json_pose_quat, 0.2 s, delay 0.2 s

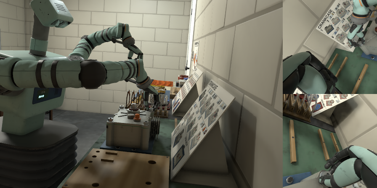R 493 195 978, 0 0 -100, 66 75 0, 14, tips 13 27 105, 18 57 105, 3 51 106. L 363 359 1143, 0 0 -100, -98 19 0, 0, tips 18 -37 67, 14 -40 105, 5 -37 62. Camera 741 -872 1241, -26 95 -18, 96 28 6
{"right": {"position": [0.493, 0.195, 0.978], "rotation": [0.000, -0.353, -0.936, 0.002], "gripper": 0.014, "thumb": [0.013, 0.027, 0.105], "index": [0.018, 0.057, 0.105], "middle": [0.003, 0.051, 0.106]}, "left": {"position": [0.363, 0.359, 1.143], "rotation": [0.001, 0.635, -0.773, 0.001], "gripper": 0.000, "thumb": [0.018, -0.037, 0.067], "index": [0.014, -0.040, 0.105], "middle": [0.005, -0.037, 0.062]}}

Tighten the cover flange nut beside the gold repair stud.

{"right": {"position": [0.493, 0.195, 0.977], "rotation": [0.001, -0.353, -0.936, 0.003], "gripper": 0.000, "thumb": [0.015, 0.058, 0.094], "middle": [0.004, 0.037, 0.102]}}
